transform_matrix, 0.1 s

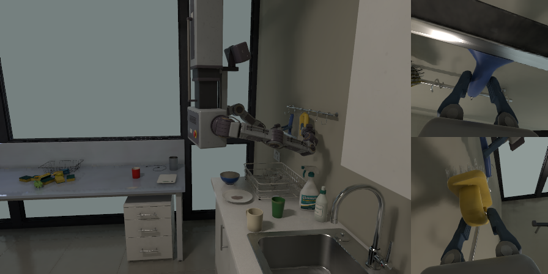R 606 -132 1389, 46 83 30, -88 46 9, 27. L 654 105 1346, 92 -21 32, 23 97 0, 28. Base. Camera -421 -1389 1628, 28 94 -20, 96 -29 0
right matrix: 0.065 -0.884 0.462 0.606 0.309 0.458 0.833 -0.132 -0.949 0.089 0.303 1.389; gripper: 0.027
left matrix: 0.309 0.226 0.924 0.654 -0.075 0.974 -0.213 0.105 -0.948 -0.004 0.318 1.346; gripper: 0.028
base: 0.000 0.000 0.000

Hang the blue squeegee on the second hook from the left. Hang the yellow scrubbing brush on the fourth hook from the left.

right matrix: 0.061 -0.881 0.469 0.607 0.307 0.464 0.831 -0.132 -0.950 0.093 0.298 1.388; gripper: 0.055
left matrix: 0.310 0.226 0.923 0.654 -0.076 0.974 -0.214 0.105 -0.948 -0.004 0.319 1.347; gripper: 0.051
